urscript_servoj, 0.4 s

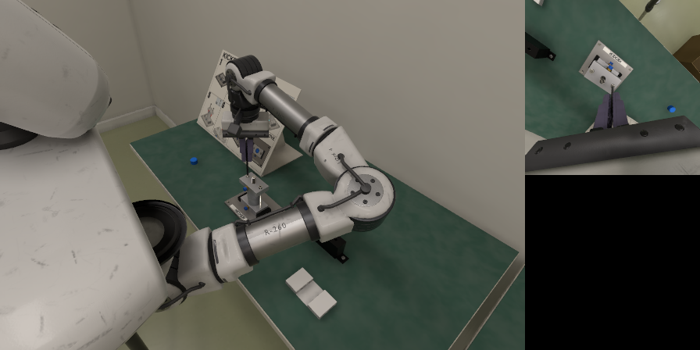R joints 27 104 -67 118 -66 103 -139, 553 222 176, 0 0 -100, -83 56 0, 5. Torso joints 578. Base. Camera 231 -327 669, 42 62 -66, 83 -55 1
servoj([0.4682, 1.8165, -1.1738, 2.0682, -1.1586, 1.7893, -2.4201])
rq_move(245)
set_torso([0.578])
set_base([0.000, 0.000, 0.0000])

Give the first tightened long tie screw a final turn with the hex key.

servoj([0.4715, 1.8146, -1.1739, 2.0733, -1.1591, 1.7884, -2.4184])
rq_move(254)
